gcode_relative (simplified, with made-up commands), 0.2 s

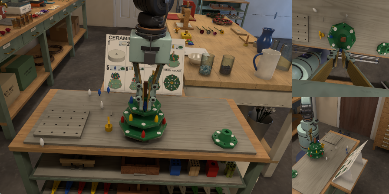R 370 -416 191, 0 0 -100, 1 -100 0, 13. Camera -282 -390 613, 85 -3 -52, 0 -100 6

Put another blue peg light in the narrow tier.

G91 G1 X0.3 Y-0.1 Z-2.1 A0.0 B0.0 C0.0 S8.8
